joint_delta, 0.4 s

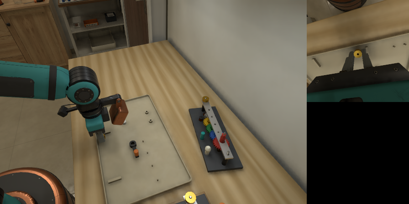R joints -10 -7 121 0 67 1, 546 83 836, 0 0 -100, -14 99 0, 24. Camera 674 -363 1381, 10 72 -69, 98 -18 -4

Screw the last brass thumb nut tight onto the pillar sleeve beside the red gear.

R532531413500557322476
